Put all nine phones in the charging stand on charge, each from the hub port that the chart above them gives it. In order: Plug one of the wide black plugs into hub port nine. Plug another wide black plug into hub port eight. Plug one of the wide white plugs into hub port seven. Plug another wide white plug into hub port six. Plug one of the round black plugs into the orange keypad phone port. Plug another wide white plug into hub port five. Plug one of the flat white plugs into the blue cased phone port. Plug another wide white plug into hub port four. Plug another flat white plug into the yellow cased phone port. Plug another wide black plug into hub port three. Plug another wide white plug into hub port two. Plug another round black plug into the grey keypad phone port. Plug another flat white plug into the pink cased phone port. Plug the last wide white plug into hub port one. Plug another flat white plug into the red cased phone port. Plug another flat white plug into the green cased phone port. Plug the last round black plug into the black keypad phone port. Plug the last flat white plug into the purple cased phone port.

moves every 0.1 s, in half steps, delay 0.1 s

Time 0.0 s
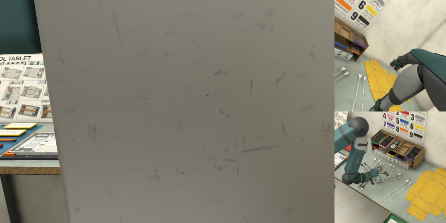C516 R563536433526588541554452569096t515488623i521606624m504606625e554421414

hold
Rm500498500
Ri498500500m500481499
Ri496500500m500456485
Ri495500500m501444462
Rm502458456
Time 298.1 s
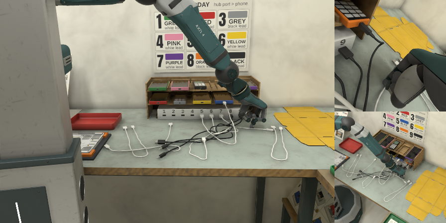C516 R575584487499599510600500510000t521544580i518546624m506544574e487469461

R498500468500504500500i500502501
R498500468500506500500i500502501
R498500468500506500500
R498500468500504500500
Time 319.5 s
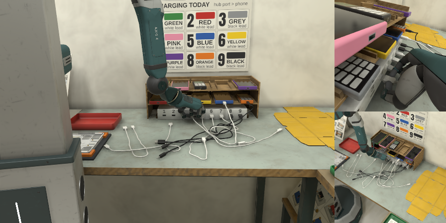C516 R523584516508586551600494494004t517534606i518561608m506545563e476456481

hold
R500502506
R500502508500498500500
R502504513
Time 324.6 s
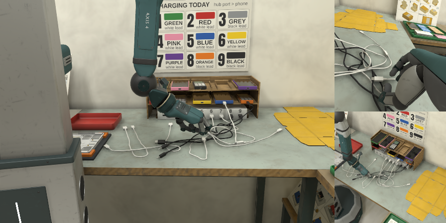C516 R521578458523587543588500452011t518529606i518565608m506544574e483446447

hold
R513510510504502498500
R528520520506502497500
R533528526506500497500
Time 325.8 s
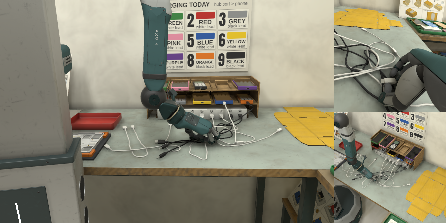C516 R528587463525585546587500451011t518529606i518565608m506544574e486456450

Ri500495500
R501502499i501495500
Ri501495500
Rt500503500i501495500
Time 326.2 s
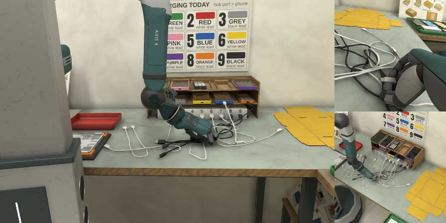C516 R528588463525585546587500451004t518532607i518559608m506544574e486457450

Rt500501500i500499500
Rt500507496i501492495m500500499
Rt501515491i503485490m500500497
Rt502520488i504481487
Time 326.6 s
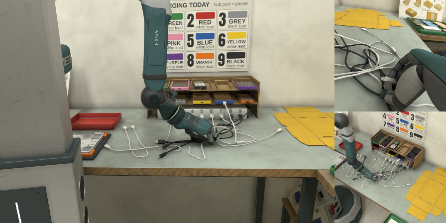C516 R528588463525585546587500451001t518534606i519556608m506544573e486457450

Rm500500497
Rt502520489m500500497
Rt502520488m500500497
Ri504482487m500500497
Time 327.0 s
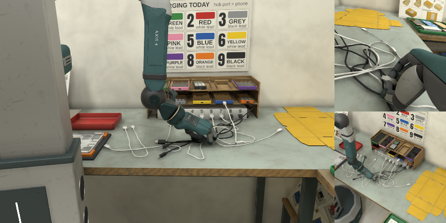C516 R528588463525585546587500451000t518535606i519555607m507544569e486457450

hold
R501502501m500500497
hold
hold
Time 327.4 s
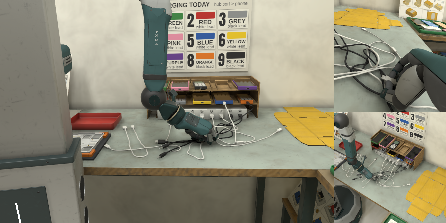C516 R528588463525585546587500451000t518535606i519555607m507544566e486457450

R500500500t502520488i504481488m500500497
hold
R500490500
R497472500
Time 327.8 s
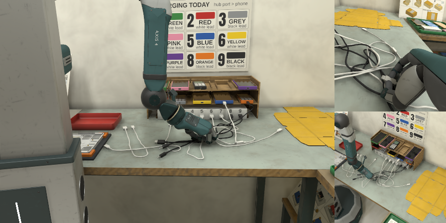C516 R528588463525585546587500451000t518535606i519555608m507544563e486457450

R495458506500498500500
R496454516500496500500
R498458531500492500500
R500464544500490500500
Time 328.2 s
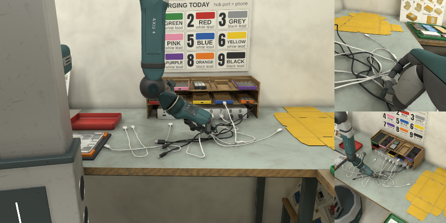C516 R528580465525585547588500453000t518535606i519555608m507544563e484449451

R502468554499486501500
R502468562497484500500
R505470571497482500500
R510474580499482501500
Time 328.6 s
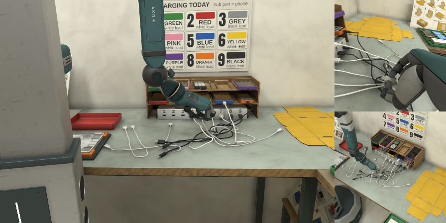C516 R528572477519586548593500463000t518535606i519555608m507544563e479442456

R511484587499482501500
R513494592500482500500
R516502591500482500500
R515506589500484500500
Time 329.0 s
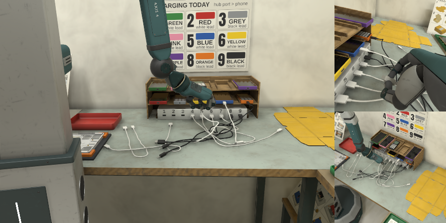C516 R531569496512586549597500476000t518535606i519555608m507544563e476440465

R512508577500486500500
R509508561500490500500
R505504538500494500500
R501500517
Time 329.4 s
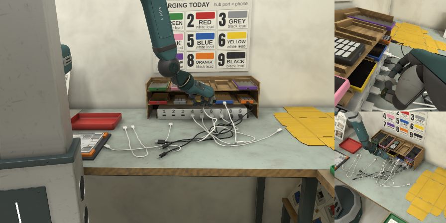C516 R534571511507586550599500485000t518535606i519555608m507544563e475444473

hold
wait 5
R499500499
hold
hold
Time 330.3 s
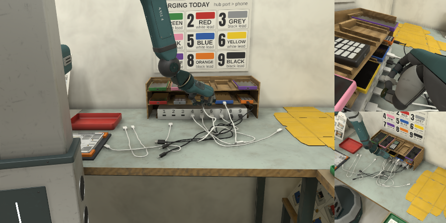C516 R533571512507586550599500485000t518535606i519555608m507544563e475444474

hold
R500502506493494504500
R500504511487490507500
R500504511489490509500
R502502510490494507500
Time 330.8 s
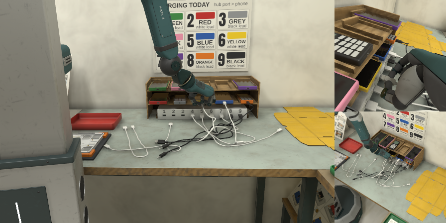C516 R533571512504588547599502488000t518535606i519555608m507544563e474444475

R502500507496496504500
hold
hold
hold
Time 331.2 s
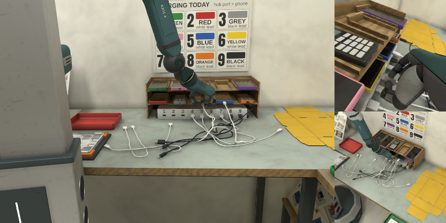C516 R533572514498591542600506492000t518535606i519555608m507544563e474443475

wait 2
R499500504
R499500507500498500500
R500498508
R500498508500498500500
R500498508
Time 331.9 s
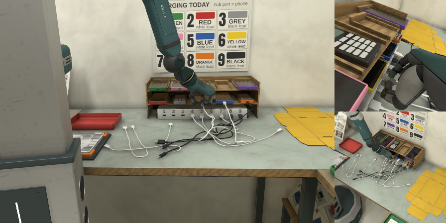C516 R533572515498591542600506493000t518535606i519555608m507544563e474444476

R500498508
R502498507
R502500507
R500500506499498499500
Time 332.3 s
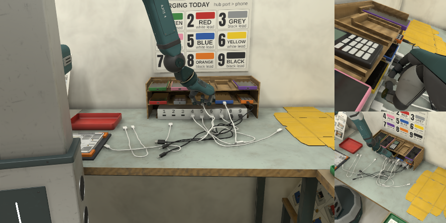C516 R533572516498590543600506493000t516535606i519555608m507544563e473444476

hold
hold
R500500508
R500500511500498500500
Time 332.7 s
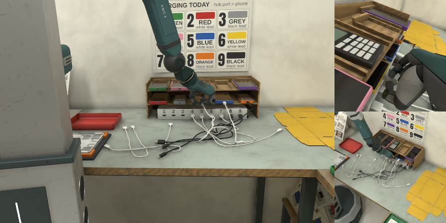C516 R533572516498591542600506494000t515535606i519555608m507544563e473444476

R502500513
R502500513
hold
Rt508520488i504481486m500501500
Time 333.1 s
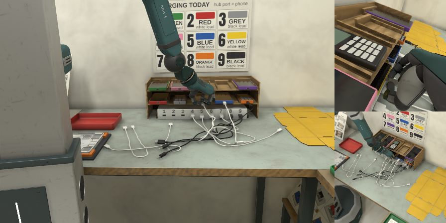C516 R533572518497590543600506494000t513536606i519555608m507544563e473444477

R500500500
R500500497
R500500497
hold
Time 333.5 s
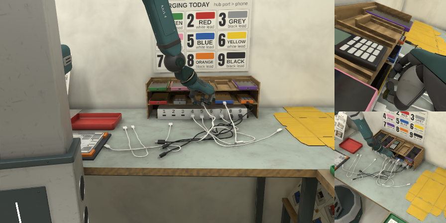C516 R533572518497591542600506494000t514536606i519555608m507545563e473444477

R501500499500500500500
hold
R500500500
hold
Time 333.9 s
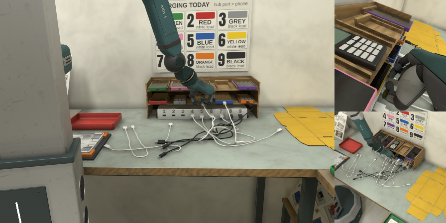C516 R533572518497591542600506494000t515535606i519555608m507545563e473444477

hold
hold
hold
Rt506518490i503483490
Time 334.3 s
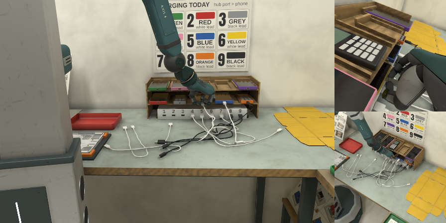C516 R533572518497591542600506494000t515535606i519555608m507545563e473444477

Rt503508496i501492496
Rt500499500i500501500
Rt500497501i500502500
Rt500495500i500504499
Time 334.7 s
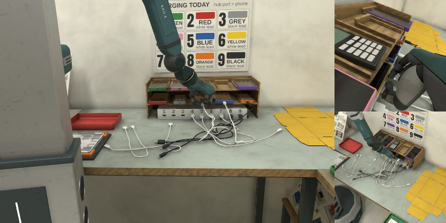C516 R533572518497591542600505494001t516534606i518556608m507545563e473444477

Rt500492501i499509499m500499504
Rt501493501i499509499m500499506
Rt502499500i499505500m500500506
Rm500500506
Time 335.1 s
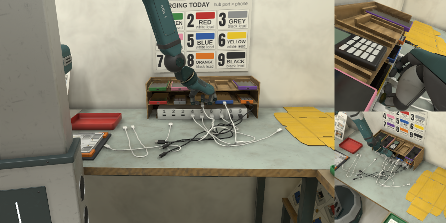C516 R533572518497591542600505494010t515528607i518562608m507544565e473444477

R498500490503502497500m500500505
R498502479505506494500m500499504
R498502473507506493500
R495504473507506493500m500500502
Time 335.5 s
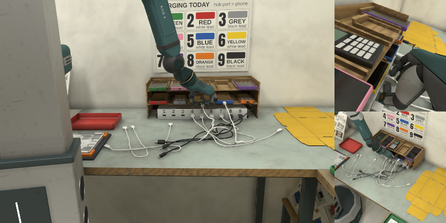C516 R533572516499590543600504493012t517528607i517565608m507544572e474444476

R497502483504504496500
R498502493501502499500
hold
hold
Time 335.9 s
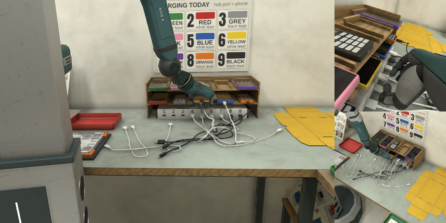C516 R533572512505588546599500489011t517529607i517565608m507544574e475445475

R503500500
R503502500501500499500
hold
hold
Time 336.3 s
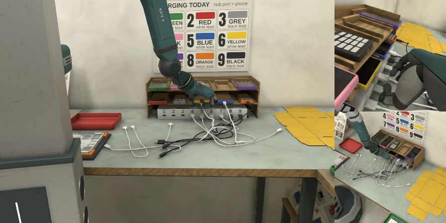C516 R533573512505588546599500489011t517529607i517565608m507544574e475445475

hold
Rt500505500i500495500
R500500500
Ri501495500
Ri501495500
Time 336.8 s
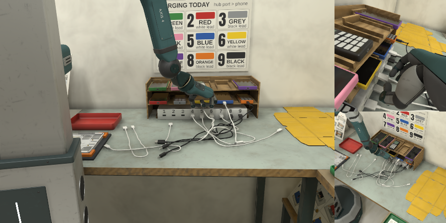C516 R533573512506588547599500489006t517532607i518562608m507544574e475445475

Ri501495500
Rt500497500i500495500
Rt500498500i500499500
Rt501505497i501495497m500500498
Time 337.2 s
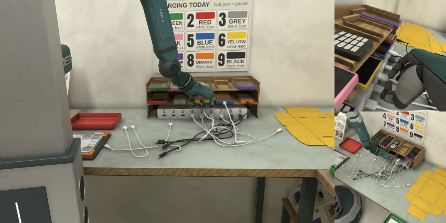C516 R533573512506588547599500489002t517533607i519557608m507544575e475445475

Rt501510495i502492495m500500497
Rm500500497
Rt501509496i501491496m500500497
Rt501510496i501490495m500500497
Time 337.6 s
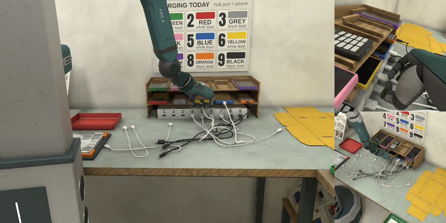C516 R533573512506588547599500489001t518534606i519556607m507544572e475445475

R500498500t501509496i501491495m500500497
R500494500t501510495i502490494m500500497
R500492500m500500497
R500492500t502512493i503489492m500500497
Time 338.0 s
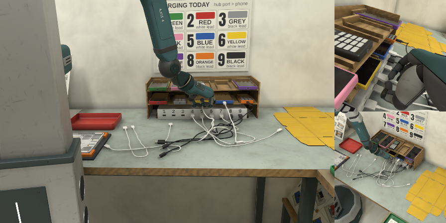C516 R533572512505588547599500489000t517534607i519556608m507544568e475445475

R500494503t502514492i503487491m500500497
R500496506t502516491i503485490m500500497
R500498508t503518489i504484488
R499500510500498500500t503519488i504482487m500501498
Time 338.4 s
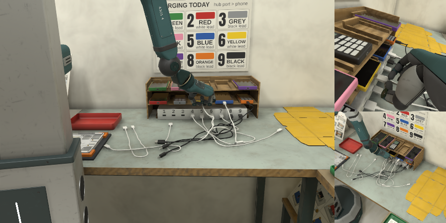C516 R533571512505588547599500489000t517534606i519556608m507544565e474444474

R498502511
R499502513
R500502514500498500500
R502502513
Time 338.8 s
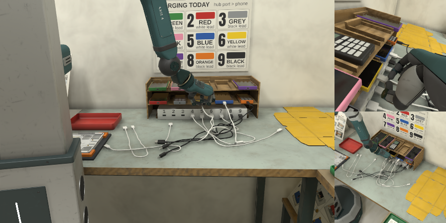C516 R533571513505588547599500490000t517535606i519556608m507545563e474444475

hold
R500502511499498499500
R502502507
R501502501
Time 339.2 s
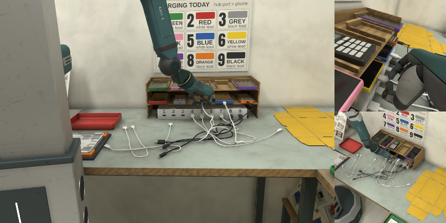C516 R533571514505588547599500490000t516535606i519556608m507545563e474444475

R501502496499500501500
hold
R501502499500500500500
R501502499
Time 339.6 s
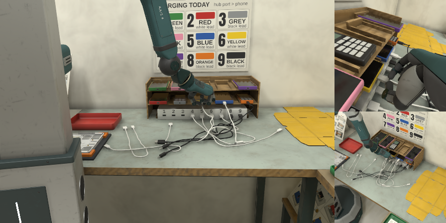C516 R533571513505588547599500490001t516535606i519556608m507545563e474444475

hold
Rt502510494i502490494
Rt499500500i500499500
Rt500498500i500502500
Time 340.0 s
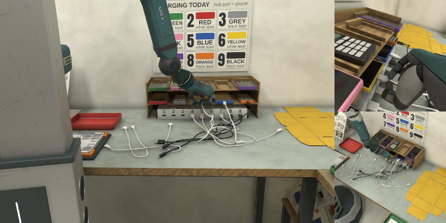C516 R533571513505588547599500490001t516535606i519556608m507545563e474444475

Rt499495501i499505500
Rt499489500i498513500m500499503
Rt500490500i498513500m500499507
Rt501495499i499508499m500498507
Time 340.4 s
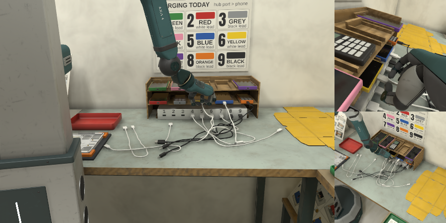C516 R533571513505588547599500490009t516530607i518561608m507545563e474444475

Rm499499507
R500494497m499500505
R498484496
R498476493500502500500m500501502
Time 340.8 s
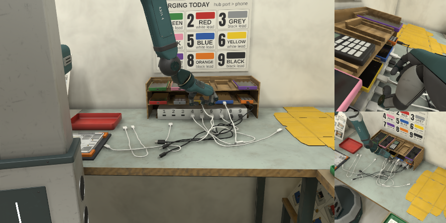C516 R533571513505588547599500490017t517524606i517569607m506543572e474443475

R498470490
R497474486
R492486485497500500500
R487496482494498500500
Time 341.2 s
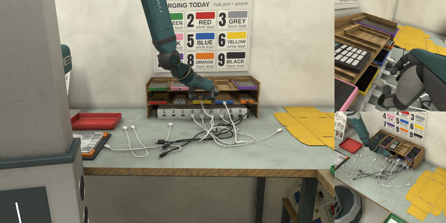C516 R533565511506588547599499489017t517525606i517569607m506544574e472438473

R487496479493496502500
R482496475492496500500
R479496472492496500500
R478496471490494502500
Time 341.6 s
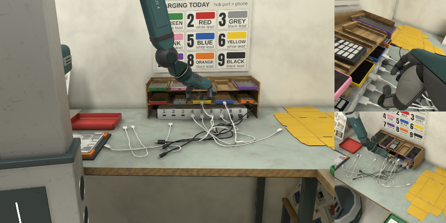C516 R529564506504590542600499491017t517525606i517569607m506544574e471436471

R479498470490494502500
R478498468489492500500
R476498470486490500500
R475500471486488500500
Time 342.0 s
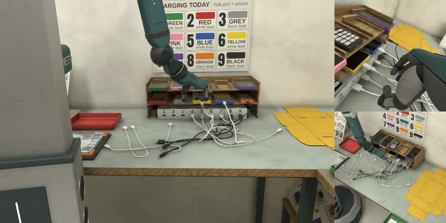C516 R525564499502593535600499496017t517525606i517569607m506544574e470432468

R475500471484486499500
R474502470483484501500
R474502473482482499500
R472502474482480499500
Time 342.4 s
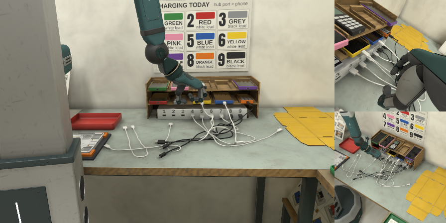C516 R519564492499597524600499506017t517525606i517569607m506544574e469429466

R472504474480478498500
R472506474479474496500
R472506474477472495500
R472506477479472494500
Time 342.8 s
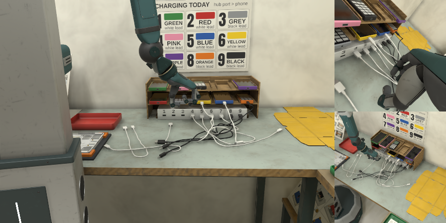C516 R513565486498600509597499523017t517525606i517569607m506544574e467427464

R471508475480472492500
R471508475478472491500
R471508475478472491500
R471508475480472489500
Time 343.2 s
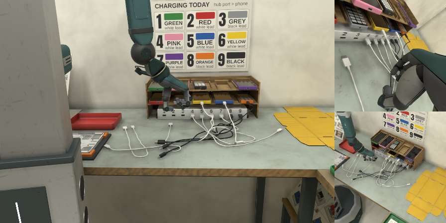C516 R507567480504600493590499543017t517525606i517569607m506544574e467427463

R471508475481474488500
R472510474481476488500
R474512475483476486500
R474512475484478488500
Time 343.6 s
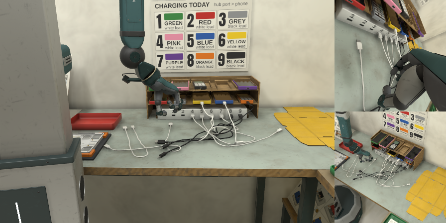C516 R501568474516597480580499561017t517525606i517569607m506544574e469428463

R474512475485482486500
R474514475487484488500
R477516475487486488500
R479518475488488486500
